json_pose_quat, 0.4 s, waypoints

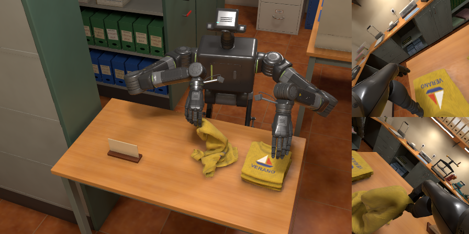R 481 -70 188, 19 2 -98, 98 7 19, 2, tips 15 37 125, 21 54 126, 4 53 128, -12 47 122, -28 49 110. L 565 257 182, 0 0 -100, -100 0 0, 96, tips 15 12 123, 21 -106 124, 4 -106 125, -13 -107 122, -28 -104 102. Base. Camera 1717 157 1260, -75 -20 -64, -22 98 -5
{"right": {"position": [0.481, -0.070, 0.188], "rotation": [0.064, 0.677, 0.730, 0.072], "gripper": 0.002, "thumb": [0.015, 0.037, 0.125], "index": [0.021, 0.054, 0.126], "middle": [0.004, 0.053, 0.128], "ring": [-0.012, 0.047, 0.122], "little": [-0.028, 0.049, 0.110]}, "left": {"position": [0.565, 0.257, 0.182], "rotation": [0.001, 0.707, -0.707, 0.000], "gripper": 0.096, "thumb": [0.015, 0.012, 0.123], "index": [0.021, -0.106, 0.124], "middle": [0.004, -0.106, 0.125], "ring": [-0.013, -0.107, 0.122], "little": [-0.028, -0.104, 0.102]}, "base": [0.000, 0.000, 0.000]}

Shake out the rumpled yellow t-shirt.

{"right": {"position": [0.492, -0.083, 0.277], "rotation": [0.113, 0.647, 0.743, 0.134], "gripper": 0.000, "thumb": [0.021, 0.084, 0.096], "index": [0.019, 0.027, 0.112], "middle": [0.005, 0.035, 0.118]}}
